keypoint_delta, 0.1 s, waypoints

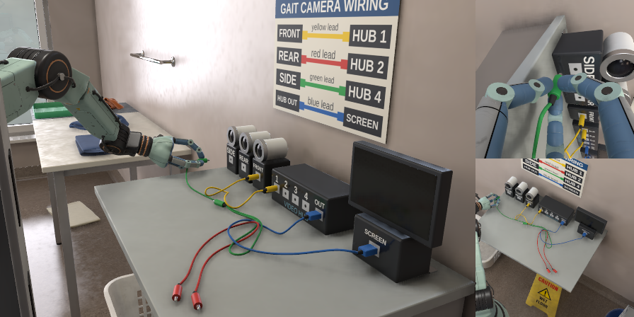R -115 391 1267, 92 33 21, 39 -73 -56, 9, tips 0 -11 145, 12 6 145, -12 8 145. Base. Camera 427, 0 29 96, 100 0 0

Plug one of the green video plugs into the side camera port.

R532493484497498508492516514t500511494i482491489m516490491 B500501500
